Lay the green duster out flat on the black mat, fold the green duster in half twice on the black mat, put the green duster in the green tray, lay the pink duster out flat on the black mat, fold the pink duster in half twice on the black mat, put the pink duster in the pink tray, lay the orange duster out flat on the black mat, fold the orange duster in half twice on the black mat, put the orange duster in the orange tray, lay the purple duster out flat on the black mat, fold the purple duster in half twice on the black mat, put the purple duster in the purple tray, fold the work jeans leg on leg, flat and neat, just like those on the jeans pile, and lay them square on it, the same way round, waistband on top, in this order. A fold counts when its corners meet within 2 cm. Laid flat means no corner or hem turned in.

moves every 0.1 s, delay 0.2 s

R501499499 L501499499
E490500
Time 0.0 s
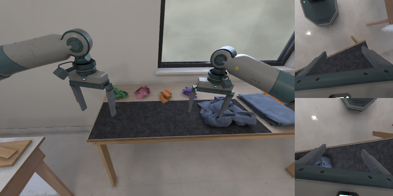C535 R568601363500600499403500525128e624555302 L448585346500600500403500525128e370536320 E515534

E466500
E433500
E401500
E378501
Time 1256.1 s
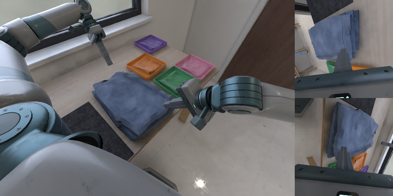C552 R518603322454577543444436554000e632567275 L449601385538581455447559561000e379553343 E532552

hold
hold
hold
R501500498
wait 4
R501499503 L504500499501500501500
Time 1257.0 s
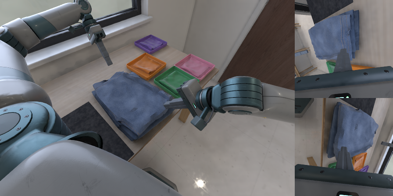C552 R519603322454577543444436554000e632567275 L449601385538581455447559561000e379553343 E532552

R502499508499500499500e498492503 L509501498
R503499513498500497500 L515502498502500502500
R504500517497500496500 L519503498503500502500
R504502519496500496500 L520504497504500503500
R504503520496500496500 L521505497504500503500
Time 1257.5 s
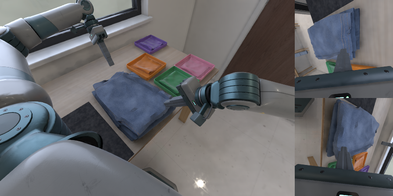C552 R519604326455579542443439555000e631564276 L453603385537582457446557562000e380553344 E532552

R503504521496500496500 L521506496
R501505521497500496500 L521508495503500502500
R500507520497500497500 L520510494503500502500
R500508519498500497500 L518511494
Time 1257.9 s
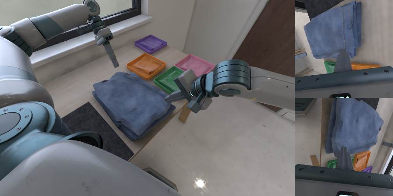C552 R520605332459583538440444557000e628562280 L459605384534585460445553564000e382553346 E532552

R501512515498500498500 L514513495502500501500
R501515511 L509515496502500501500
R501519505499500499500 L504518497
R501521502 L501520498
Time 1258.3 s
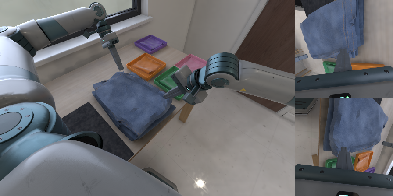C552 R520609338461585536439447559000e625562282 L464609383533586462444551566000e384554347 E532552

R501523499 L500521498
R501523499 L500521498
R502519499 L500517499
R502514499 L500512499
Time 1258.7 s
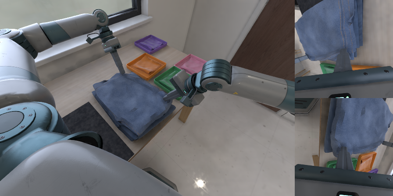C552 R520616339461585535438448559000e625567282 L465616382533587462444550566000e384556347 E532552

R502508499 L500507499
hold
hold
hold
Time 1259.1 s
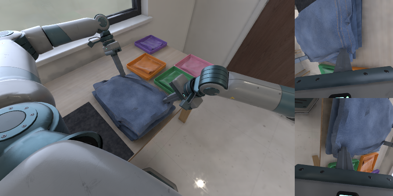C552 R520619339461585536439447559000e625569281 L465619383533587462444550566000e384557347 E532552

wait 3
R501499499 L500495498
R501494499 L500488498
R501487498 L499479498
R501481498 L499472498
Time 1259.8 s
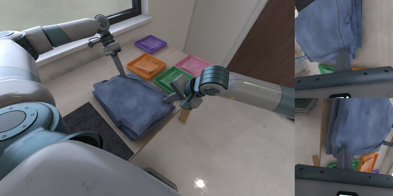C552 R521619339461585536439447559000e625569281 L465619383533587462444550566000e384557347 E532552

R501475497 L497468499499500500500
R501472496501500500500 L495468501498500499500
R503473493502500501500 L490472506497500498500
R505476490503500503500 L485477511497500497500
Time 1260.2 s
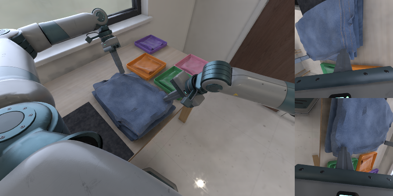C552 R521613339461585535439448559000e626564282 L464611382533587462444550566000e383555346 E532552

R507480487503500504500 L481482514497500497500
R508484485503500504500 L480486514497500498500
R507487486503500503500 L482491512498500499500
R505492488 L486494510499500499500
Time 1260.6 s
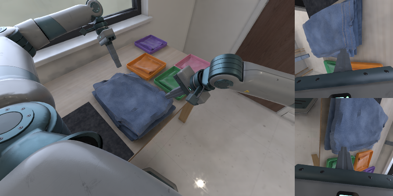C552 R522606336459583538440444557000e629562278 L459604386535584459445554564000e383554347 E532552

R503495492
hold
L498499500
hold
